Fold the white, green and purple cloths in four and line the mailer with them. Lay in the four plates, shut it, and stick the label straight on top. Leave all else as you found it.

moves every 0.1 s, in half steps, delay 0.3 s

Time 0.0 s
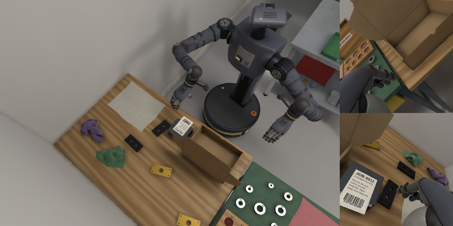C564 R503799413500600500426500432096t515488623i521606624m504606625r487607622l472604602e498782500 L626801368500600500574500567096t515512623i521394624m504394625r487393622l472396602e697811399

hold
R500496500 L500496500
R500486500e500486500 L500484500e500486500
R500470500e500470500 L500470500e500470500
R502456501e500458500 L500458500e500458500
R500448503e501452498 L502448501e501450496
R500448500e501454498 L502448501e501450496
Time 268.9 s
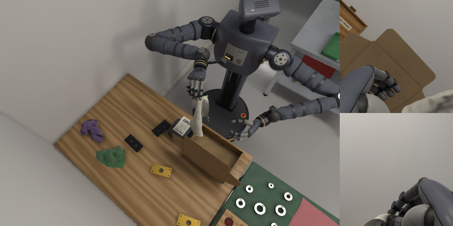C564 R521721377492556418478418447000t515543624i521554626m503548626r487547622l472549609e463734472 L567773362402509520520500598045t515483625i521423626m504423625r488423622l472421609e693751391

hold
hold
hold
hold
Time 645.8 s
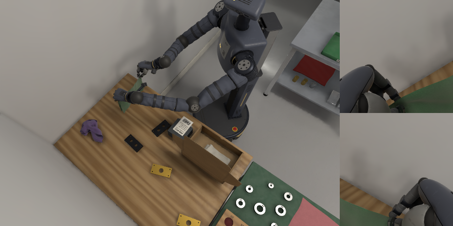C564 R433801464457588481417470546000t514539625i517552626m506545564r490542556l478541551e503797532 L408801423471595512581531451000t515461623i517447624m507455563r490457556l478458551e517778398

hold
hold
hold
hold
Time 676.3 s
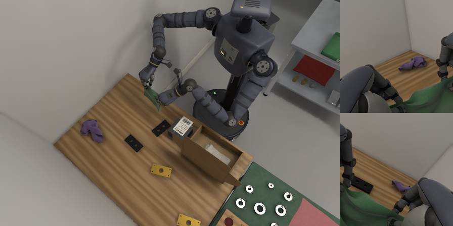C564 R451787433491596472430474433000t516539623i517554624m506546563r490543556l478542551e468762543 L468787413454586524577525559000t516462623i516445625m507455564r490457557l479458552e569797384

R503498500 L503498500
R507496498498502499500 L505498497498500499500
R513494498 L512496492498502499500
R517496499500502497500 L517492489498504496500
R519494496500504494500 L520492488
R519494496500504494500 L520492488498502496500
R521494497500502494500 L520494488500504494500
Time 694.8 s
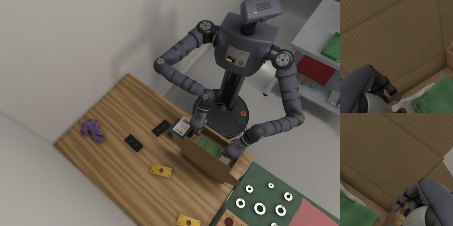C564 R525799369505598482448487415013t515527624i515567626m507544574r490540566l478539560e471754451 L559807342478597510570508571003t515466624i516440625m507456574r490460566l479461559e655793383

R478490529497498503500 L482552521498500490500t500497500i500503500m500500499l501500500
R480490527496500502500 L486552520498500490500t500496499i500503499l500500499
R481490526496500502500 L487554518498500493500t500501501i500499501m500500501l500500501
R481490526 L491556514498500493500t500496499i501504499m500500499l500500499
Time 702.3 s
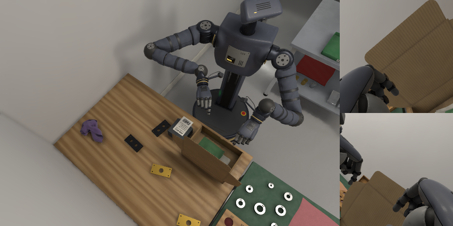C564 R535766382509570429500429430013t515527624i515567626m507544574r490540566l478539560e459751471 L571776345478594474560535572025t515481625i515426626m507456575r490460566l479461560e651797386

Le464518514
hold
hold
hold
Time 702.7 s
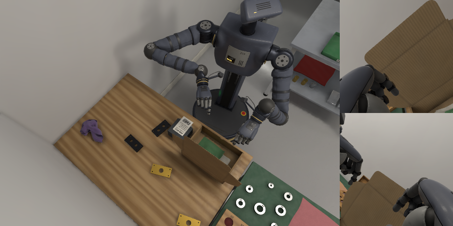C564 R535766382509570429500429430013t515527624i515567626m507544574r490540566l478539560e459751471 L570776345478594474560535572025t515481625i515426626m507456575r490460566l479461560e639805391

hold
Re499510502
Re503542503
Re507570504
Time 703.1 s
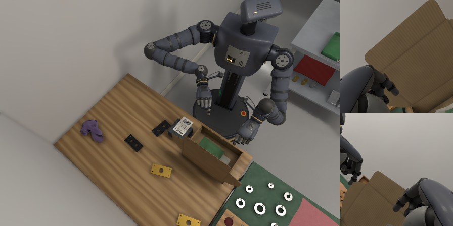C564 R536766382509570429500429430013t515527624i515567626m507544574r490540566l478539560e459751471 L571776345478594473560534572025t515481625i515426626m507456575r490460566l479461560e639805391

Re513580503
Re519580503
R500500500500500500500e524580502
Re530582502
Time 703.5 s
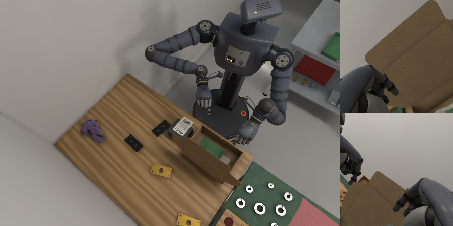C564 R535766382509570429500429430013t515527624i515567626m507544574r490540566l478539560e461763472 L571776345478594473560535572025t515481625i515426626m507456575r490460566l479461560e639805390

Re536582501
Re541582501
Re548580499
Re557580498
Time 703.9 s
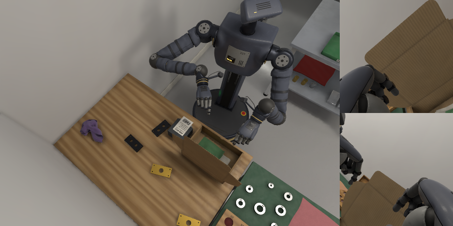C564 R535766382509570430500429429013t515527624i515567626m507544574r490540566l478539560e467780472 L571776345478594473560535572025t515481625i515426626m507456575r490460566l479461560e639805391

Re564578496
Re572576495
Re580572495
Re586566494
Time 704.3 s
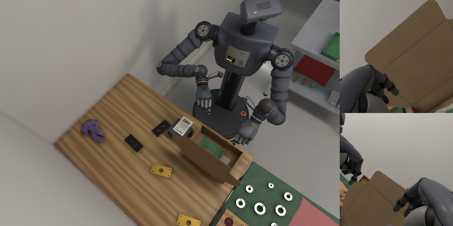C564 R535766382509570430500429429013t515527624i515567626m507544574r490540566l478539560e478797472 L571776345478594473560534572025t515481625i515426626m507456575r490460566l479461560e639805390

Re593560492
Re579544493
hold
hold
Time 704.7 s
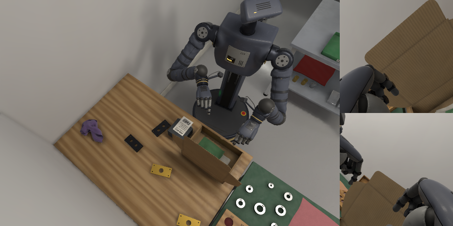C564 R535766382509570430500429429013t515527624i515567626m507544574r490540566l478539560e496812470 L571776345478594473560534572025t515481625i515426626m507456575r490460566l479461560e639805390

hold
hold
B500500494
B500500484
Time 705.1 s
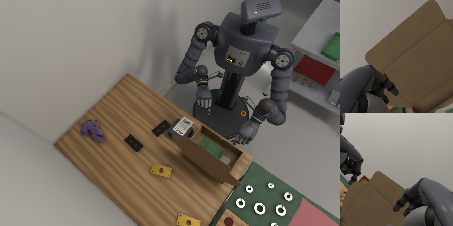C564 R535766382509570429500429429013t515527624i515567626m507544574r490540566l478539560e501814470 L571776345478594473560535572025t515481625i515426626m507456575r490460566l479461560e639805390

B500500473
R496500502 L496500502 B500500463
B500500454
R497500503 B500500446
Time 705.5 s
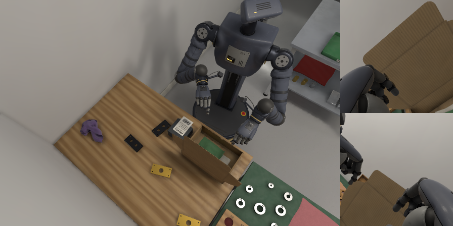C564 R533766383507570429498429429013t515527624i515567626m507544574r490540566l478539560e500814474 L567776346477594474562535570025t515481625i515426626m507456575r490460566l479461560e635805389

L499500502 B500500439
B500500432
B500500427
L497498500 B500500423
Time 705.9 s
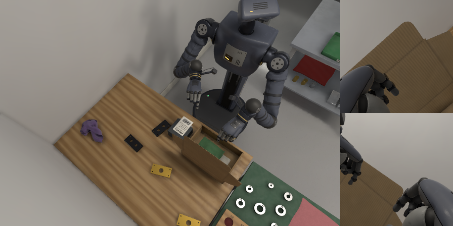C564 R517766394497570429488429431013t515527624i515567626m507544574r490540566l478539560e499814489 L546776352474594478572535560025t515481625i515426626m507456575r490460566l479461560e618805384

R499498502 L499498502 B500500421
B500500419
B500500419
B500500421
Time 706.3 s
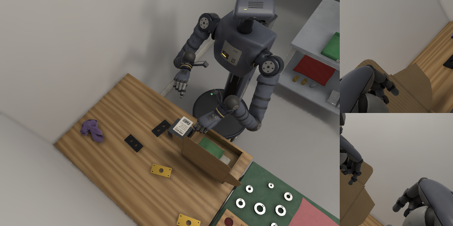C564 R497766413481570431473429435013t515527624i515567626m507544574r490540566l478539560e501814511 L516776366469594484584534543025t515481625i515426626m507456575r490460566l479461560e593805381

B500500424
B500500427
B500500432
B500500439
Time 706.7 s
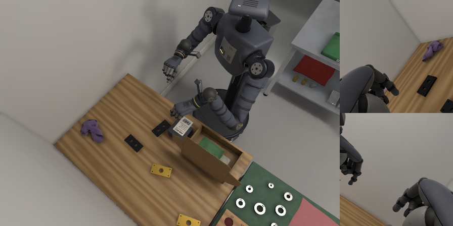C564 R482766438465570438458429443013t515527624i515567626m507544574r490540566l478539560e508814532 L488776388467594492591534522025t515481625i515426626m507456575r490460566l479461560e567805384

B500500446
R501500498 L501500498 B500500454
B500500464
B500500474
